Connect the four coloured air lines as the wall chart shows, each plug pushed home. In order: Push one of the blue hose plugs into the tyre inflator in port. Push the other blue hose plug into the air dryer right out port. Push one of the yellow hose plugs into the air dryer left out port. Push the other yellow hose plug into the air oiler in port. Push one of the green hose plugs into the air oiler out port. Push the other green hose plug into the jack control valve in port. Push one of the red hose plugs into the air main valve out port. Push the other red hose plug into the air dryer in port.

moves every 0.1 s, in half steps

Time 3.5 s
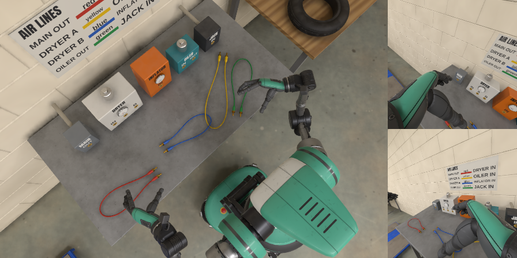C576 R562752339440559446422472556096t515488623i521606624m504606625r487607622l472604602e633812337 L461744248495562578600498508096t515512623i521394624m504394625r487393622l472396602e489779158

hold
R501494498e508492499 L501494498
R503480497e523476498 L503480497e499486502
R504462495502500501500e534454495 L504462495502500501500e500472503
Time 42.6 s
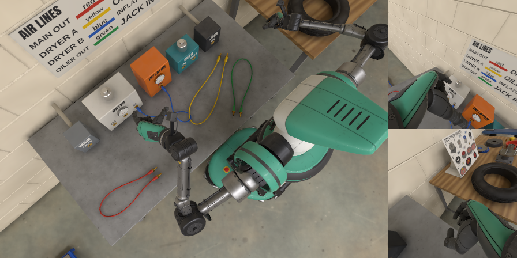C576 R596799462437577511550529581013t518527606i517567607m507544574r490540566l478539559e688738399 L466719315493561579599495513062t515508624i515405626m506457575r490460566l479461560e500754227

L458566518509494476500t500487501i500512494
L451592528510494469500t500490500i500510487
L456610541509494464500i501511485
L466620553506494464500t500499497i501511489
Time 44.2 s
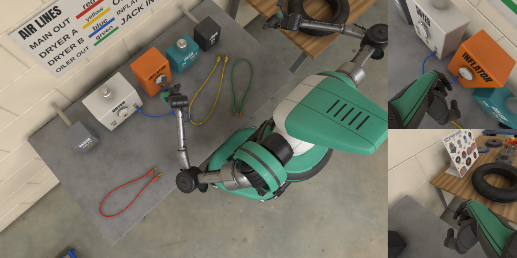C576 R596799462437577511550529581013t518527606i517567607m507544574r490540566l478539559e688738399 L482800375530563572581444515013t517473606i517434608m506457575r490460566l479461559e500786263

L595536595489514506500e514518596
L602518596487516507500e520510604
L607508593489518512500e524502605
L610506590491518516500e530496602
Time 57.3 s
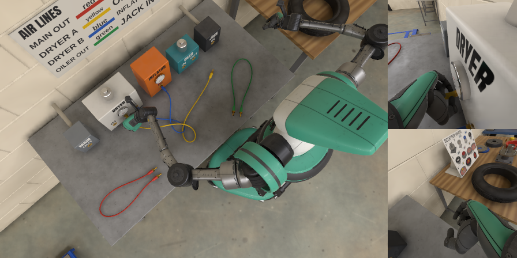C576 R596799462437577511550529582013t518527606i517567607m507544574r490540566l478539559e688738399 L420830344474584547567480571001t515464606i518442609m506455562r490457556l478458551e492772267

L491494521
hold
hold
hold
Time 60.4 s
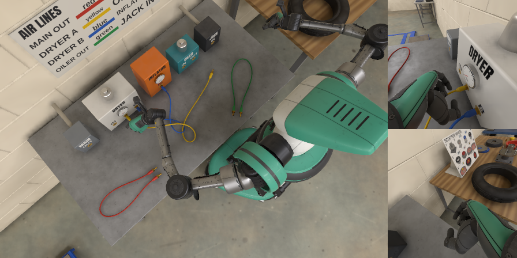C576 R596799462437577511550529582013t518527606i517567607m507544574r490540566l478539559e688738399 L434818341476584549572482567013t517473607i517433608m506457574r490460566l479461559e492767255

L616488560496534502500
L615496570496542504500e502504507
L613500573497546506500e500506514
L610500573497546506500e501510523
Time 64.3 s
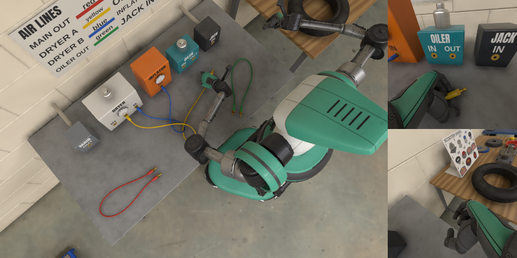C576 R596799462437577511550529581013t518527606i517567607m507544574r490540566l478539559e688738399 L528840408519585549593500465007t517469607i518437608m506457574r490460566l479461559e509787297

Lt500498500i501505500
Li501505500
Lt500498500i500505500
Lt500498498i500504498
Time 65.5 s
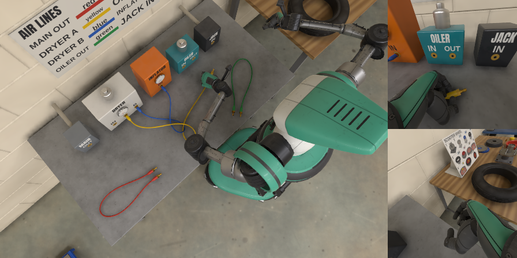C576 R596799462437577511550529581013t518527606i517567607m507544574r490540566l478539559e688738399 L528840408519585550593500464001t517465606i518443608m507457567r491460560l479460554e509788297

L500488500t503477485m500500497r500499497l500499498
L500470500
L494452500498490496500
L490442499495474490500m500499498r499499499l500499499
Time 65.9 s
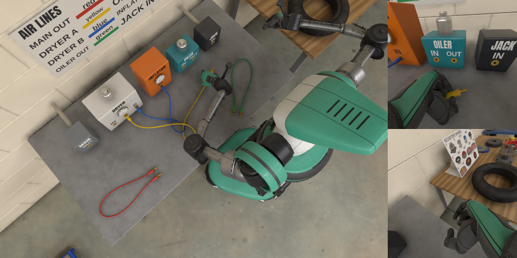C576 R596799462437577511550529581013t518527606i517567607m507544574r490540566l478539559e688738399 L527833408518585550595498469001t517465606i518443608m507457565r491459557l479459552e508786297

L484444496494458483500e506490525
L474454492494446478500e511492529
L464468491494440475500m500499499r500499499l500499499
L457480487495440473500
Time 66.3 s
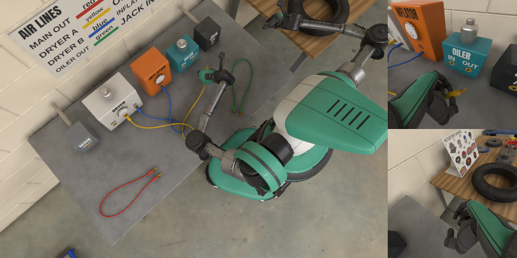C576 R596799463437577511550529581013t518527606i517567607m507544574r490540566l478539559e688738399 L521824406513584552598481506001t517465606i518443608m507455563r490458556l478458551e510785302

L453490486499440472500
L451496484503440473500
L453500489505440474500e512504511
L454504490506444479500
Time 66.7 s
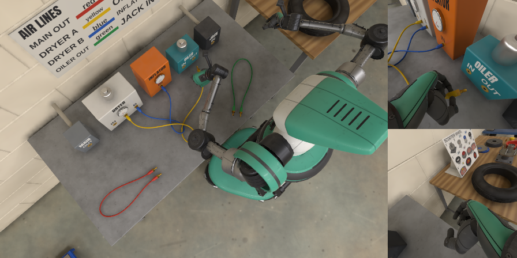C576 R596799462437577511550529581013t518527606i517567607m507544574r490540566l478539559e688738399 L511824404505581559582463544001t517465606i518443608m507455562r490458556l478458551e513787304

L457508496507452481500
L459518500507460484500
L465520508507472490500
L474522514
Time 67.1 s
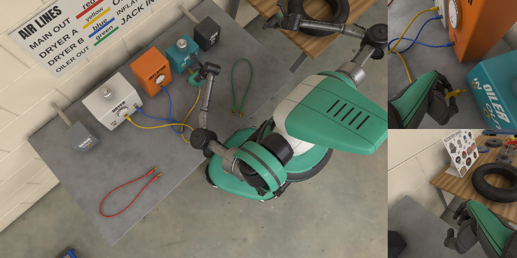C576 R596799463437577511550529581013t518527606i517567607m507544574r490540566l478539559e688738399 L503827405498578563564453561001t517465606i518443608m507455562r490458556l478458551e515788306

L485518513
L495508506
hold
hold
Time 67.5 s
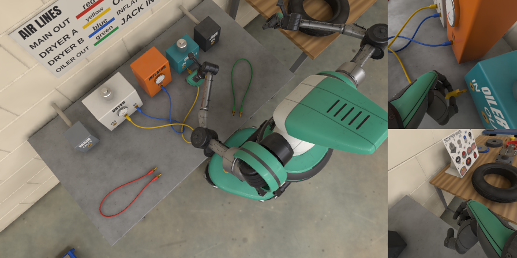C576 R596799463437577511550529581013t518527606i517567607m507544574r490540566l478539559e688738399 L502829406498578563565453561001t516465606i518443608m507455562r490458556l478458551e516788307

hold
L500500500
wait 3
L496504504497496497500
L492510509494492495500
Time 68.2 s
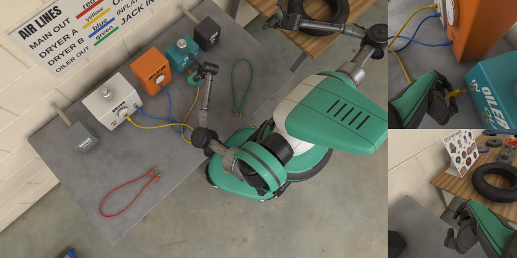C576 R596799462437577511550529581013t518527606i517567607m507544574r490540566l478539559e688738399 L502830406497578562564453561001t516465606i518443608m507455562r490458556l478458551e517788308

L488510513493490493500
L486506515494492495500
L486502515496494496500
L488500513
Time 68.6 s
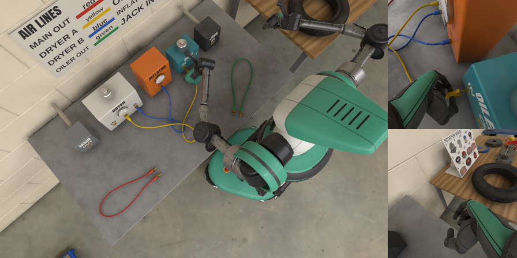C576 R596799463437577511550529581013t518527606i517567607m507544574r490540566l478539559e688738399 L499831409497581558558454567001t516465606i518443608m507455562r490458556l478458551e519785313

L490496510500500500500
L489496506
L490494505
L490494507
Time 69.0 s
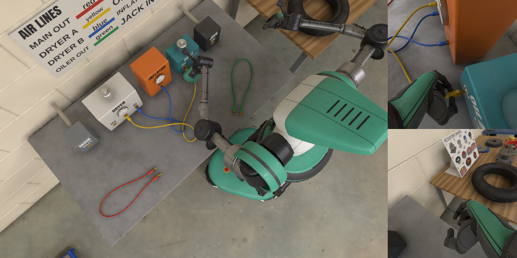C576 R596799462437577511550529581013t518527606i517567607m507544574r490540566l478539559e689738399 L497831410498581558558454567001t515465605i518442608m507455562r490458556l478458551e520783315

hold
hold
hold
L490498510
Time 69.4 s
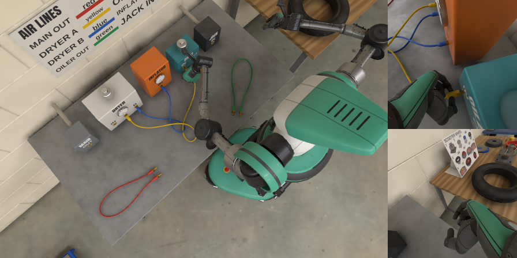C576 R596799462437577511550529582013t518527606i517567607m507544574r490540566l478539559e689738399 L497831411497581558558454567001t515465606i518442608m507455562r490458556l478458551e520783316

L488496516
L486496517
L482496522501500501500
L479496525
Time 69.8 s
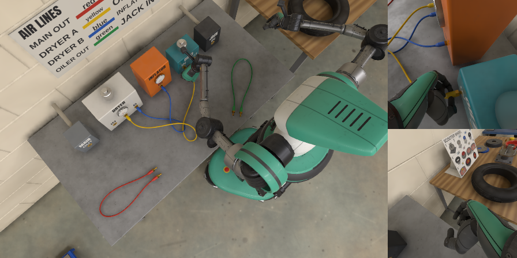C576 R597799462437577511550529582013t518527606i517567607m507544574r490540566l478539559e689738399 L496831412497581558558454567001t513464605i518442608m507455562r490458556l478458551e521781318

L479498525
L482498519
hold
L492498509
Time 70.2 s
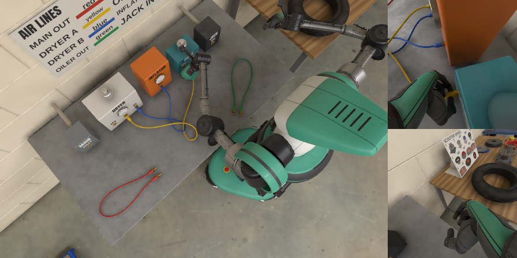C576 R597799462437577511550529582013t518527606i517567607m507544574r490540566l478539559e689738399 L495830413497581558557454568000t512464604i518442608m507455562r490458556l478458551e522780319

L497498503
L501500499
L503500494
L503500494
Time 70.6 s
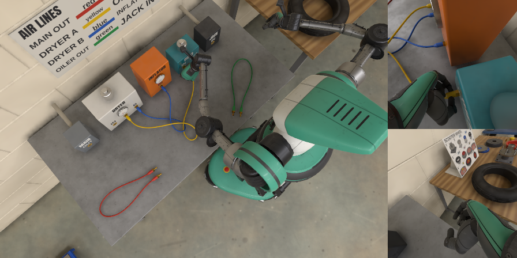C576 R596799463437577511550529581013t518527606i517567607m507544574r490540566l478539559e688738399 L495830413497581559558454567001t514464605i518442608m507455562r490458556l478458551e521781318

hold
L503500497i505524483r500499500
hold
Lt506478486i505523484
L501500499t505484492i503517489m500501503r500501502l500501501
Lt503496498i500503496m500502507r500501504l501502505
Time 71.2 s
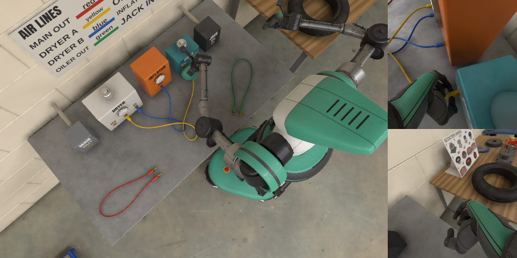C576 R596799463437577511550529581013t518527606i517567607m507544574r490540566l478539559e688738399 L495830413497581558558454567001t515465606i519442608m507455563r490457556l478458551e521781318

L500500500t503507501i499493499m500501507r500503507l501503506
L501498499t502508501i498491499m500501508r500502508l501502507e493496499
L507484490t502509502i499491500m500500503r500501507l500501505
L516468480500502500500t500504500i499496500m500500504r499499505l500500502
